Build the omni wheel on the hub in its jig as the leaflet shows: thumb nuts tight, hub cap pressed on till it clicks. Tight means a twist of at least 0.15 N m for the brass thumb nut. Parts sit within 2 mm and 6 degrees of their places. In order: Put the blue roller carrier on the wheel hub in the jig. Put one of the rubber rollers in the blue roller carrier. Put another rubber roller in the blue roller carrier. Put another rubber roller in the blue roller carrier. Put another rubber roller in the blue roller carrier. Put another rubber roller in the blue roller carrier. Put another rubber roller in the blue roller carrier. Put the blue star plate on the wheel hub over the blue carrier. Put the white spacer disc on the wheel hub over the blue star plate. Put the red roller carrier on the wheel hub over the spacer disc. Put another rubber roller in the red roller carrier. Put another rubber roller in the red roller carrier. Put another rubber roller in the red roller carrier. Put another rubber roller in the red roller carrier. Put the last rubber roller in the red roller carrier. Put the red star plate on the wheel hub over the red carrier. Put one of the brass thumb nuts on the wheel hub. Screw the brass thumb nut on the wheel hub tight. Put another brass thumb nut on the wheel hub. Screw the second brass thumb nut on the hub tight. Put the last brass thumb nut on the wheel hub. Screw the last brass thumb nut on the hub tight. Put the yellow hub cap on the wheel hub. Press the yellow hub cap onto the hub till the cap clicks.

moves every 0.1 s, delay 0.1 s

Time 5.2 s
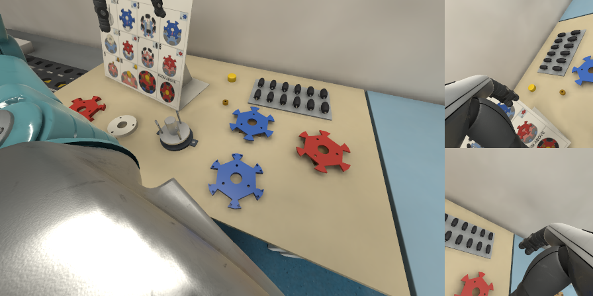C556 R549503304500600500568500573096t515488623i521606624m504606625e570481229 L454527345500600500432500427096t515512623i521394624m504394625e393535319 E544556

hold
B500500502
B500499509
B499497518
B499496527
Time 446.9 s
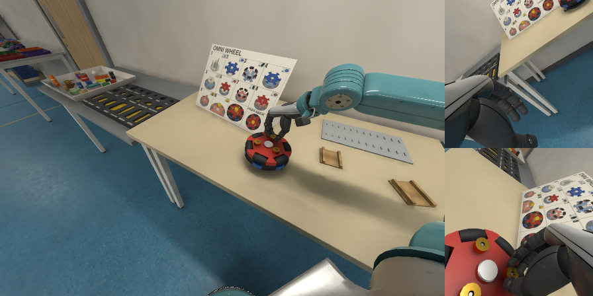C544 R541581348499600502458498591014t515531624i524560626m507560625e619537293 L391560253500600500479500402031t515476625i524430626m506430625e377555174 E477544

R498500499501553499500
R498500500501554499500
R498500500501554499500t503505499e450472537
R498500500501554499500t502504499i499496499m500499500
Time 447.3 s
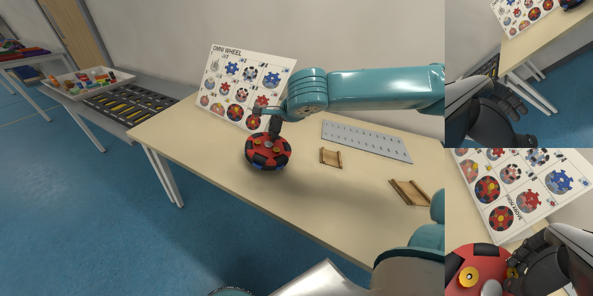C544 R540581348500600502533498594014t515531625i524560626m507560625e606527306 L391560253500600500479500402031t515476625i524430626m506430625e377555174 E477544

R499500500500553499500t502503499e450483527
R498500500500553499500i499497499e452483520 Le500501501
R499500500500553499500e453479514
R499500501500551498500e461485510
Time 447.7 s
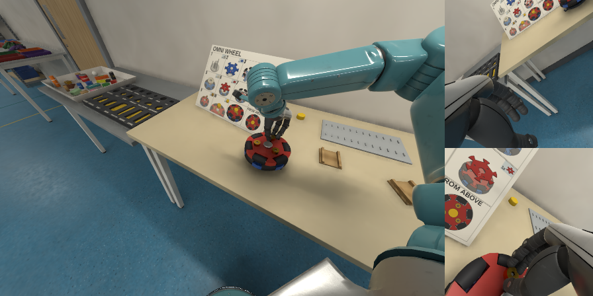C544 R540581348502600502584498554015t515531624i524560626m507561626e586520317 L391561253500600500479500402031t515476625i524430626m506430625e377556174 E477544

R499499501500541499500t502505499i499495499m500497499e472491507
R499500500500529499500t502507498i499495498m499496498 Le500500500
R499500500500515500500e491500502
Rt502506499
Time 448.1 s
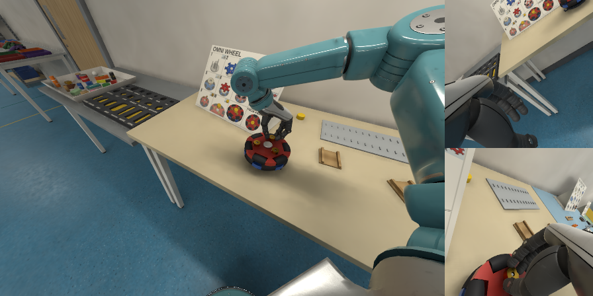C544 R540581348504600500600496495014t515531624i524560626m506561626e575515320 L391560253500600500479500402031t515476625i524430626m506430625e377555174 E477544

Rt502507498i499494498
Rt502511497i498492497m500493497
Ri498492498m500494498
Rt502508498i499493498m500496498
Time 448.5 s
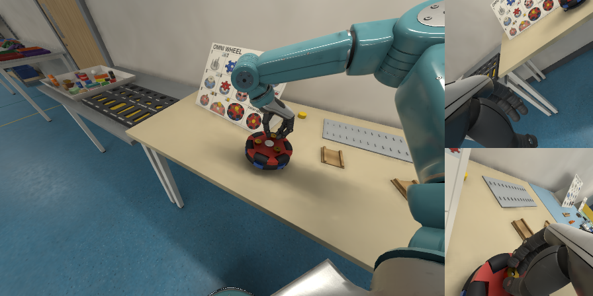C544 R540580347503600500600497493013t516532624i524560625m506560625e574514319 L392559252500600500479500402031t515476625i524430626m506430625e376555174 E477544

hold
Rt501506499i499495499m500497499
R500499499t500502500i499499500m500499500
R500498499500495499500t500499500i499501500m500501500
R500497499500476499500i499501500m500501500
R500496499500456500500t500498500i500502500m500502500
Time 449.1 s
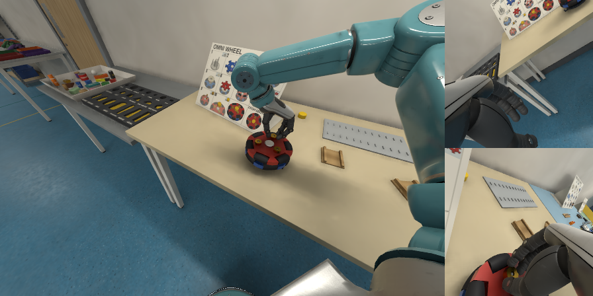C544 R540579347504600500600496496016t516531624i524562626m506561626e575514319 L392559252500600500479500402031t515476625i524430626m506430625e377555174 E477544

R501497499500445501500t500498500i500502500m500503500e533496485
R501499499500444500500t500496500i500506499m500506500
R500500499500444500500t499497500i500505499
R500501499499444500500
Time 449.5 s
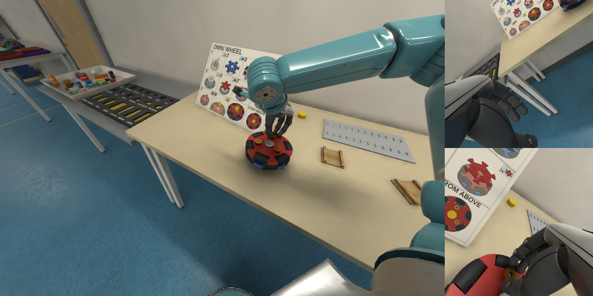C544 R540578347503600502579496562021t516528624i524565626m506564626e587513313 L392559252500600500479500402031t515476625i524430626m506430625e377555174 E477544

R501501499499444500500i500501500e557539472
R501500500500444500500
R503500500500444501500i500499500
R502500500499444501500
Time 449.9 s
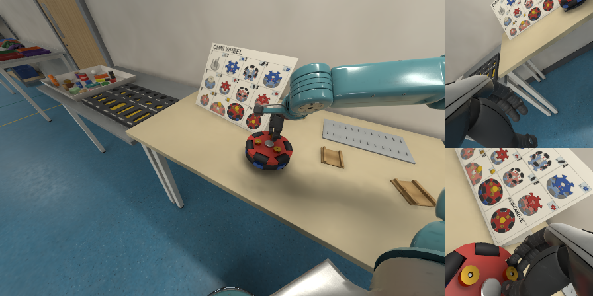C544 R540579347501600503510497599026t515526624i524568625m506568626e608526303 L392559252500600500479500402031t515476625i524430626m506430625e377555174 E477544

R502500501499447501500m501500500
R501500502500450501500
R501500502500452501500
R501500501499453501500
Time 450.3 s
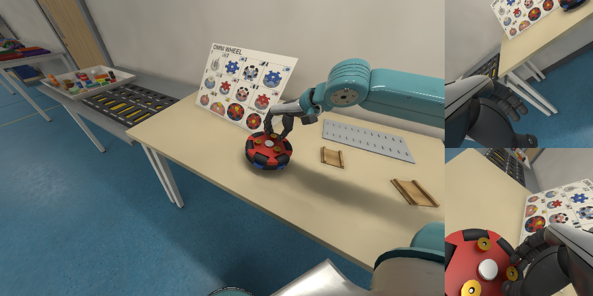C544 R541578347499600503438497578026t515526624i524567625m507568626e620537291 L392559252500600500479500402031t515476625i524430626m506430625e377555174 E477544

R500501501499456501500
R500503501500463501500
R500505501501474500500
R500505501500487500500
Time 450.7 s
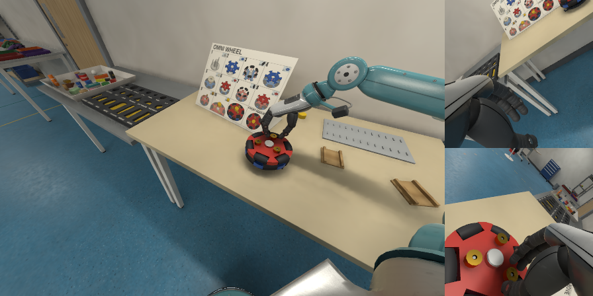C544 R541579347497600501404497528026t515526624i524567625m507568626e618536294 L392559252500600500479500402031t515476625i524430626m506430625e377555174 E477544

R500504500
hold
hold
hold
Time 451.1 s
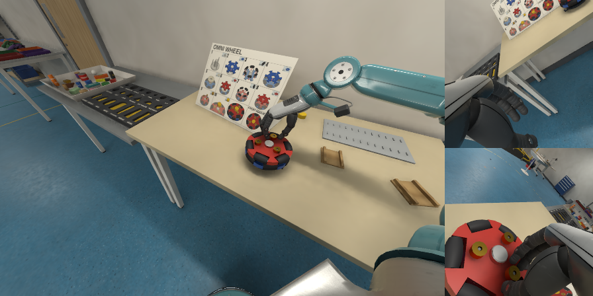C544 R541580347497600500402497517026t515526624i524567625m507568626e617536296 L392559252500600500479500402031t515476625i524430626m506430625e377555174 E477544

Rt500505500i500495500m500494500
Rt500511500i500489500m500489500
Rt500505499i499498500m499497499
Rt501513496i499495498m499494497
Rt502520492i498492496m499491495
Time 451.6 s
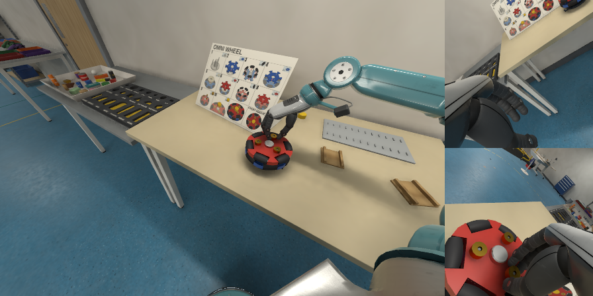C544 R541580347497600500402497517016t515531625i524562626m506563626e617536295 L392559252500600500479500402031t515476625i524430626m506430625e377555174 E477544

Rt502521492i498490496m500490495
R500499500501505500500t502521492i498489496m500489495
R499500500501515500500
R499500500501523500500t503521492
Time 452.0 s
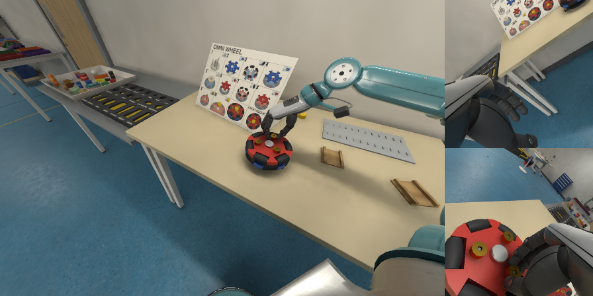C544 R541581347497600501403497522013t515533624i524562625m507561625e617536295 L392559252500600500479500402031t515476625i524430626m506430625e377555174 E477544

R499499500500526500500t503522492
R500500500500527501500t503523491i498488496
R500500500500527501500
R500499500500527500500
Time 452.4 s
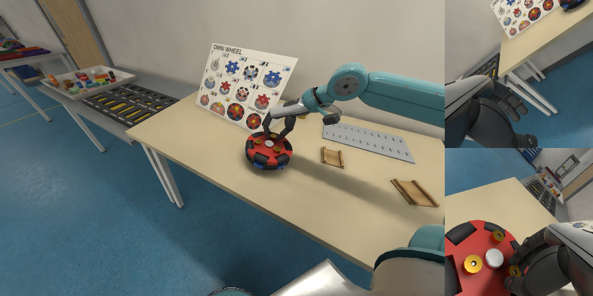C544 R541581347497600502417496556013t515533624i524562625m507561625e620539291 L392559252500600500479500402031t515476625i524430626m506430625e377555174 E477544

R499500500500527500500
R499500501500527500500
R499500501500527500500e496492506 Le499500500
R499500500500527500500
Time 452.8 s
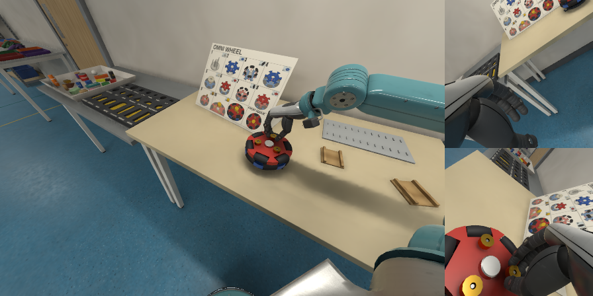C544 R541581347499600503444497583013t515533624i524561625m507561625e620539291 L392559252500600500479500402031t515476625i524430626m506430625e377555174 E477544

R500499500501528500500
R500500500500525500500
R500500501500520500500
R500500501500513500500
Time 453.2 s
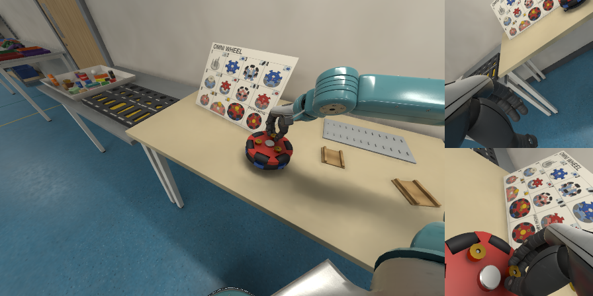C544 R541580347500600504474496597013t514533624i524561625m507561625e616534295 L392558252500600500479500402031t515476625i524430626m506430625e377554174 E477544

hold
hold
hold
R500499501t503513496i499494498m499494498
R500498501500497500500t500501500i500499500m500499500
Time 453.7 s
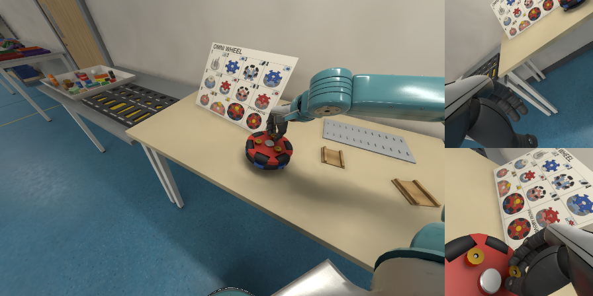C544 R541580347500600504486496599013t514533624i524561625m507561625e614532298 L392558252500600500479500402031t515476625i524430626m506430625e377554174 E477544

R500495501500480500500t500499500i500501500m500501500
R501493500499462500500t500499500i500502500m500502500
R502494500499453500500t500499500i500503500
R501497501500452501500t500498500i500503500m500503500
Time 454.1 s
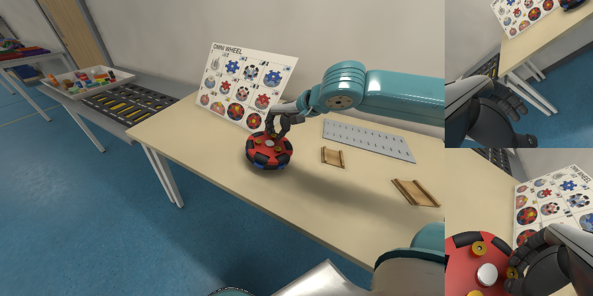C544 R541578347499600503452497588017t514531624i524563625m507563625e618535294 L392558252500600500479500402031t515476625i524430626m506430625e376554174 E477544

R500500501500452501500t500496500i500503500m500503500
R500500501500453500500t501496500m500503500
R500502501500459500500i500502500
R500504501500469501500
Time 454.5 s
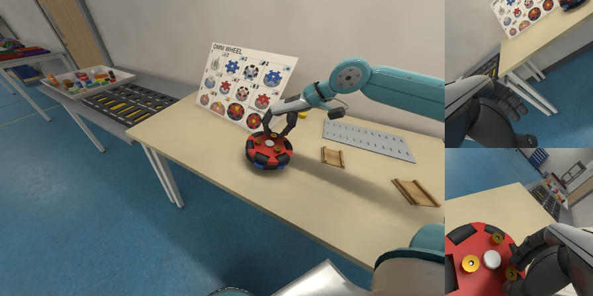C544 R541578347498600502408497539024t514527624i524566625m507566625e619537292 L392558252500600500479500402031t515476625i524430626m506430625e377554174 E477544

R500505500500481501500
R500505499
hold
hold
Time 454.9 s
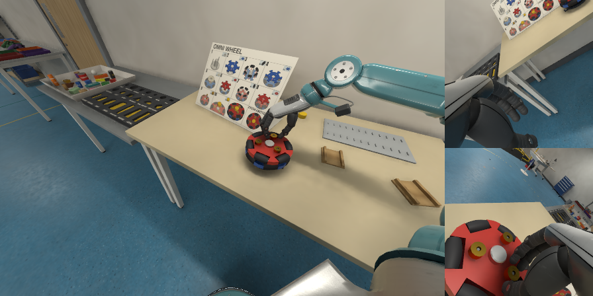C544 R541580347496600501402496517025t514527624i524567625m507567625e617536295 L392558252500600500479500402031t515476625i524430626m506430625e377554174 E477544

Rt501500500
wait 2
Rt500504500i500497500m500496500
Rt500510500i500491500m500490500
Rt500501500i499500500m500499500
Rt501508498i499497499m499497498
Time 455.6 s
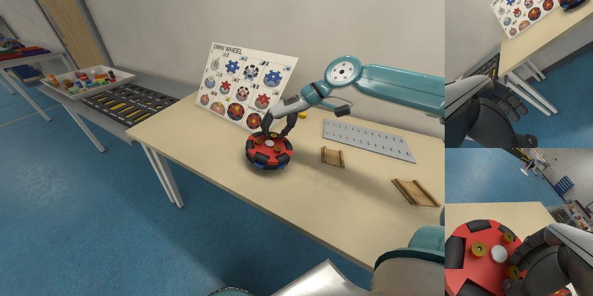C544 R541580347496600501402496517022t515528624i524566625m507565625e617536295 L392558252500600500479500402031t515476625i524430626m506430625e377554174 E477544

Rt502517494i499494498m499493496
Rt502524491i499489497m499489495
R499500500500504500500t501517494i499493498m500492497
R499500500500514500500t501515495
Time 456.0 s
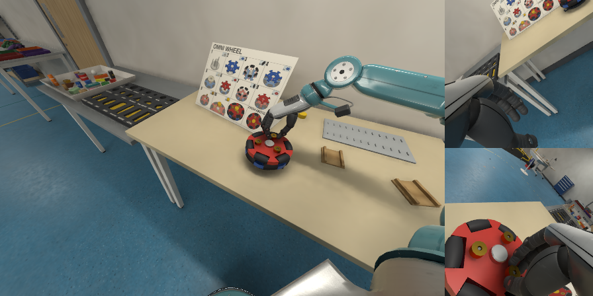C544 R541580347496600501402496517013t516534623i524561625m506562624e617536295 L392558252500600500479500402031t515476625i524430626m506430625e376554173 E477544

R500500500500522500500t501516495m500492497
R500500500501526500500
R500500501501527500500t503515495m499493497
R500500501500527500500
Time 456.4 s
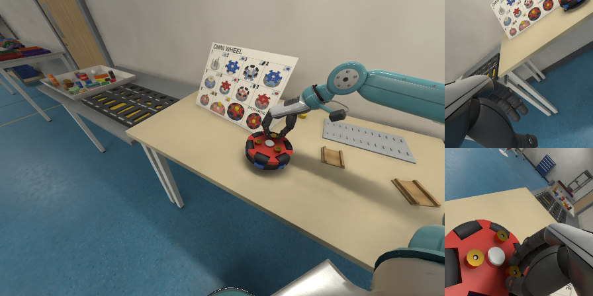C544 R541580347497600502410497543012t513534623i524561624m506562624e619538292 L392558252500600500479500402031t515476625i524430626m506430625e377554174 E477544

R500500501500527500500t505517494i498493498m500491497
R500500501500527500500t506519493i498491497m500490496
R500500501500528500500t506522492i498490497m500489496
R500500501500528500500e495492507
